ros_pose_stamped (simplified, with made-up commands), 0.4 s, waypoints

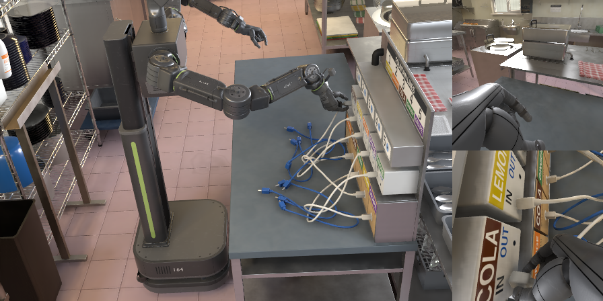R 736 -186 198, 79 48 -40, 0 -64 -77, 10, tips 12 24 104, 13 56 105, 6 37 59, -8 34 52, -18 34 47. L 446 356 228, 42 -50 -76, -77 -64 0, 17, tips 13 -19 104, 13 -60 105, 5 -37 62, -8 -34 56, -18 -33 50. Base. Camera 412 -1928 1178, -7 83 -55, 100 2 -9
right_pose: {position: {x: 0.7363, y: -0.1859, z: 0.1984}, orientation: {x: -0.814, y: 0.187, z: -0.394, w: 0.383}}
right_gripper: {position: 0.0096}
right_thumb: {thumb_x: 0.0123, thumb_y: 0.0240, thumb_z: 0.1038}
right_index: {index_x: 0.0128, index_y: 0.0558, index_z: 0.1050}
right_middle: {middle_x: 0.0056, middle_y: 0.0365, middle_z: 0.0593}
right_ring: {ring_x: -0.0083, ring_y: 0.0339, ring_z: 0.0523}
right_little: {little_x: -0.0180, little_y: 0.0335, little_z: 0.0474}
left_pose: {position: {x: 0.4459, y: 0.3556, z: 0.2279}, orientation: {x: 0.851, y: -0.396, z: 0.313, w: 0.146}}
left_gripper: {position: 0.0171}
left_thumb: {thumb_x: 0.0128, thumb_y: -0.0186, thumb_z: 0.1044}
left_index: {index_x: 0.0129, index_y: -0.0599, index_z: 0.1054}
left_middle: {middle_x: 0.0054, middle_y: -0.0368, middle_z: 0.0620}
left_ring: {ring_x: -0.0083, ring_y: -0.0343, ring_z: 0.0561}
left_little: {little_x: -0.0178, little_y: -0.0328, little_z: 0.0502}
base: {forward: 0.0000, left: 0.0000, turn_left: 0.000}

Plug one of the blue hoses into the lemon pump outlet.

right_pose: {position: {x: 0.6866, y: -0.1887, z: 0.2027}, orientation: {x: -0.836, y: 0.125, z: -0.367, w: 0.389}}
right_gripper: {position: 0.0149}
right_thumb: {thumb_x: 0.0133, thumb_y: 0.0200, thumb_z: 0.1038}
right_index: {index_x: 0.0129, index_y: 0.0590, index_z: 0.1055}
right_middle: {middle_x: 0.0056, middle_y: 0.0366, middle_z: 0.0627}
right_ring: {ring_x: -0.0083, ring_y: 0.0339, ring_z: 0.0553}
right_little: {little_x: -0.0172, little_y: 0.0333, little_z: 0.0492}
left_pose: {position: {x: 0.4456, y: 0.3551, z: 0.2282}, orientation: {x: 0.851, y: -0.397, z: 0.313, w: 0.145}}
left_thumb: {thumb_x: 0.0127, thumb_y: -0.0188, thumb_z: 0.1043}
left_index: {index_x: 0.0127, index_y: -0.0590, index_z: 0.1054}
left_middle: {middle_x: 0.0053, middle_y: -0.0369, middle_z: 0.0619}
left_ring: {ring_x: -0.0083, ring_y: -0.0342, ring_z: 0.0562}
left_little: {little_x: -0.0177, little_y: -0.0328, little_z: 0.0510}
